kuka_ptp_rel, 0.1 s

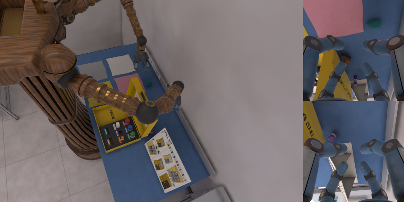R joints 43 95 -119 92 94 -61 90, 714 -292 1165, -1 -2 -100, 73 -68 1, 42, tips 0 -32 177, 31 0 177, 0 30 177, -31 0 177. L joints 41 95 -129 110 85 -42 -70, 591 174 1098, 0 -18 -98, 73 68 -12, 59, tips 0 40 179, 39 0 179, 0 -39 179, -40 0 179. Torso joints 652. Base. Camera 289 -859 2392, 21 46 -86, 97 -24 11

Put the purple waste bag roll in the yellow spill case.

R: PTP_REL {A1 -1.08, A2 -1.89, A3 -0.45, A4 -2.82, A5 1.23, A6 -1.99, A7 -1.85}
R: GRIP(47.6)
L: PTP_REL {A1 0.01, A2 0.01, A3 -0.01, A4 0.04, A5 -0.05, A6 0.01, A7 0.05}
L: GRIP(59.5)
